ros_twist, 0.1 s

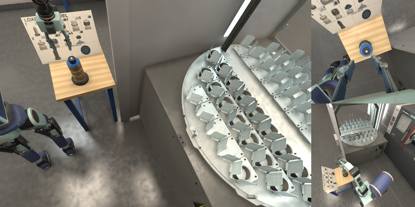R 131 -466 316, 1 0 -100, -24 -97 -1, 62. Base. Camera -672 -470 1032, 34 -34 -88, -50 -85 14

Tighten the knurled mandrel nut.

twist: {linear: {x: -0.009, y: 0.068, z: 0.055}, angular: {x: 0.00, y: 0.00, z: 0.22}}
gripper: {position: 0.062}
cmd_vel: {linear: {x: 0.000, y: 0.000}, angular: {z: 0.00}}
